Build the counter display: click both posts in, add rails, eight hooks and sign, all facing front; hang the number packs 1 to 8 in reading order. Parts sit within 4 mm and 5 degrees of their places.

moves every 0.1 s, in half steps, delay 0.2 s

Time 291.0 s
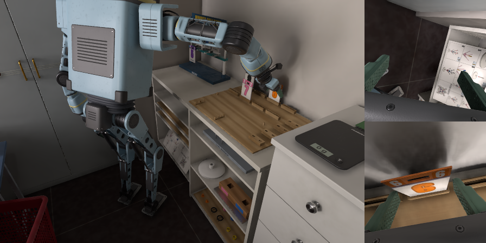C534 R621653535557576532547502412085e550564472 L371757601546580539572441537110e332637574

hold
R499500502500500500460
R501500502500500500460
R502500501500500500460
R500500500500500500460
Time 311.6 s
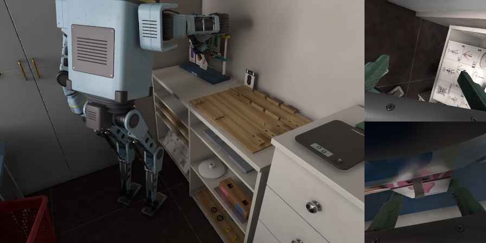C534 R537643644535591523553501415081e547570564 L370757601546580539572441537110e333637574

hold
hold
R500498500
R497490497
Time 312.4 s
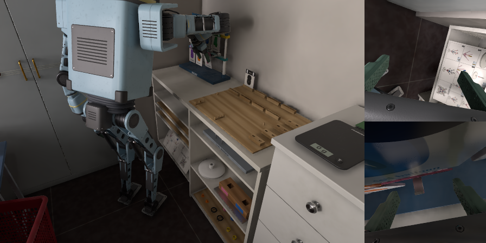C534 R537641643535591523553501415085e548569564 L371757601546580539572441537110e333637574

R505486472501500498500
R515492458503502497500
R522498446503502497500e527490453
R530504433501502496500e532490442
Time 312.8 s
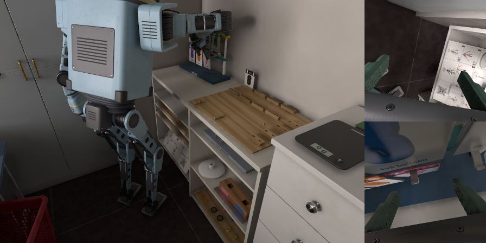C534 R536635638536590524553501415085e551566558 L370757601546580539572441537110e333637574

R537506423502504494500e533496430
R545506415504504493500e531500419
R551502414504504493500e529496413
R559506418502502492500e523500411
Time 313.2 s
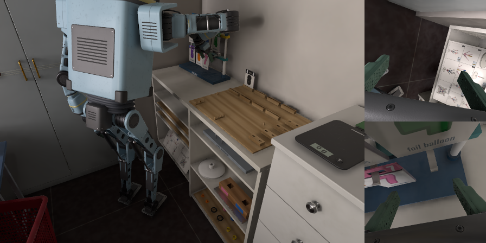C534 R542636625540589524551501414085e557565548 L370757601546580538572441537110e333637574

R565504424503502490500e519498410
R571504428504504491500
R574508429506504493500
R576508431506502493500
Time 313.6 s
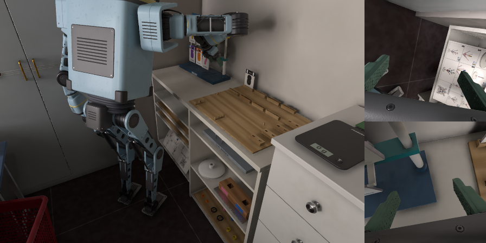C534 R554637607546585526549500413085e562565528 L371757602546580539572441537110e333637574

R576510431504502491500
R575512433503502490500
R573512434502502492500
R569516442504502493500
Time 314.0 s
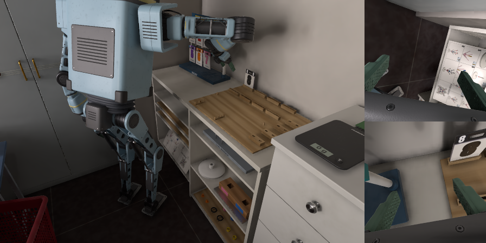C534 R573639589552580529547501412085e562566503 L370757601546580539572441537110e332637574

R564520453503500495500
R556524469501500496500
R543526484
R530526497501500498500
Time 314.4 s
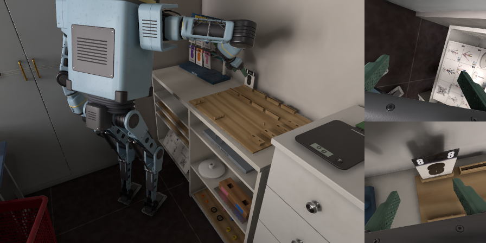C534 R586642578556577530547501412085e560566493 L370757601546580539572441537110e332637574

R519522505e506496518
R509512504e503496511
hold
hold
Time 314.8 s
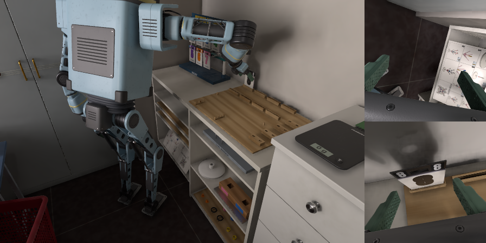C534 R594648577557577530547500412085e560567495 L370757601546580539572441537110e332637574

hold
hold
hold
hold
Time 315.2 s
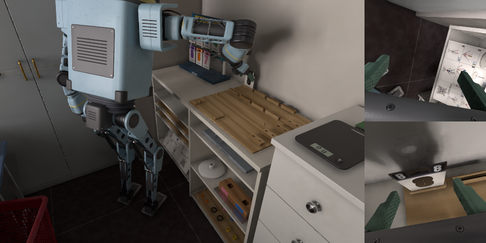C534 R594648577557576530546500411085e560567495 L371757601546580539572441537110e333637574

hold
hold
hold
hold
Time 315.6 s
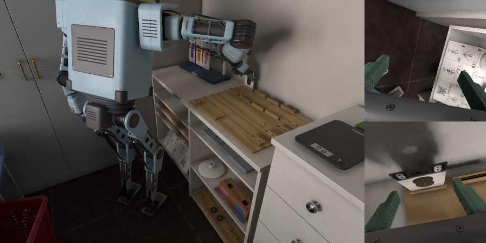C534 R594648577557576530546500411085e560567495 L371757601546580539572441537110e333637574

R505510503
R513520507501500502500
R514522510501498502500
R513518507
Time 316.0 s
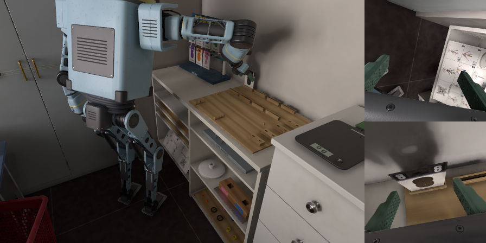C534 R595649577557576530546500411085e560567496 L371757601546580539572441537110e333637574

R509514504
R507512504
hold
R502502501
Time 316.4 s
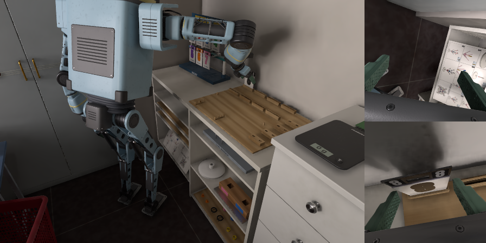C534 R597653579556577531547501412085e561568499 L371757601546580539572441537110e333637574

hold
hold
R500500500500500500460
R500500500500500500460
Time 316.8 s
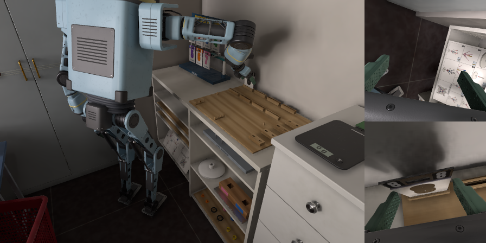C534 R598654579556577531547502412085e561568499 L370757601546580539572441537110e333637574

R500500500500500500460
R500500500500500500490
R500498500500500500490
R500492500500500500490
R500486500
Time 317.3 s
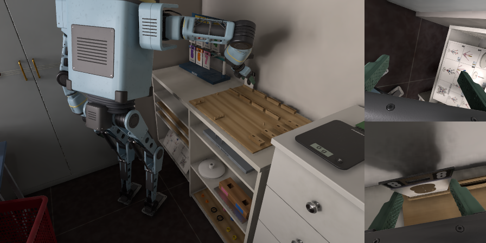C534 R598654579556577531547501412074e561568499 L370757601546580539572441537110e333637574

R502480501
R502478501
R500476500
R500474500
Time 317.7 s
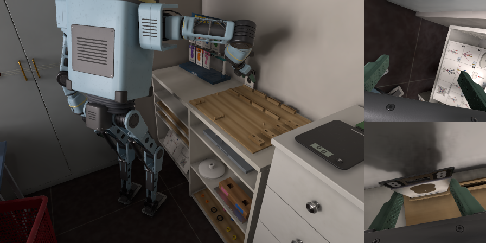C534 R598650579556577531547502412074e561567497 L370757601546580539572441537110e333637574

R500484500
hold
R500500500
R500500500
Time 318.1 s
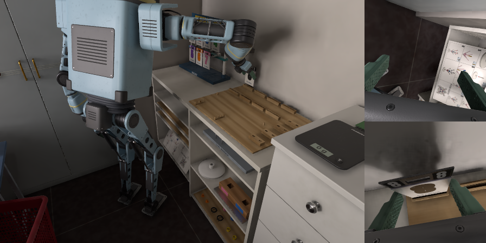C534 R598646579556577531547502412074e560566496 L370757601546580539572441537110e333637574

R498500501
R490498508
R478494515498500501500
R465492522497500503500
R455488530497498505500
R442484539496498507500e507492535
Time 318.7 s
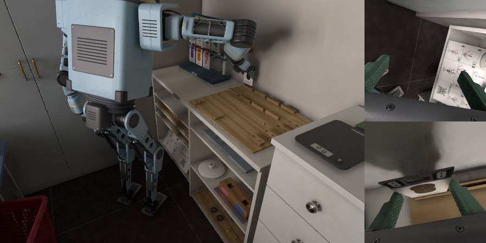C534 R595645582555578531547501412074e561566498 L371757601546580539572441537110e333637574

R432482546496498507500
R422480552494498507500
R417480555494498507500
R415478556496498507500
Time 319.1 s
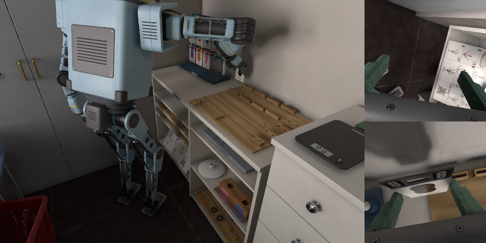C534 R583642589551581530548501413074e562565504 L371757601546580539572441537110e333637574

R415476556496498509500e502490573
R417478557494496509500e498486578
R418476559494496509500e493488581
R420478562496496509500e487490581
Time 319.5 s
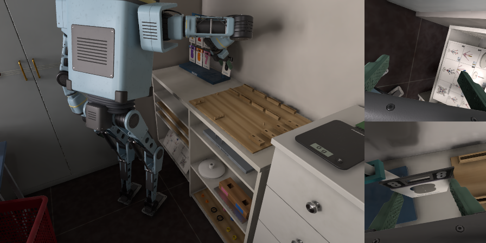C534 R564637601546585527550501413074e563565519 L371757601546580539572441537110e333637574

R426480561496498509500e483490580
R436484556496498507500e481492574
R446488550497498505500
R458488543498498506500
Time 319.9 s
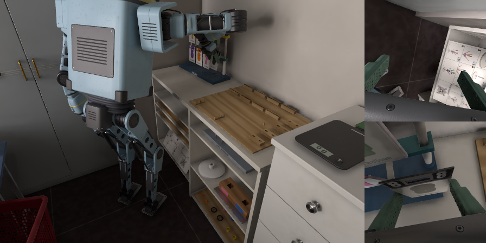C534 R547632615540588525552500415074e560562537 L371757602546580539572441537110e333637574

R469492533
R477494523499500502500
R483496518499500502500
R491498510
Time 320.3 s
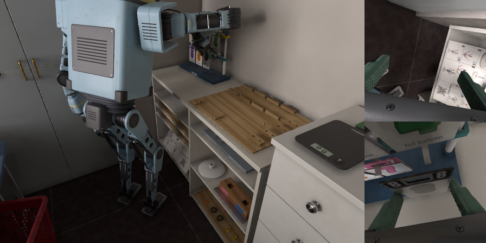C534 R537630624536590523553500415074e556562548 L371757601546580539572441537110e333637574

hold
R500500500
hold
hold
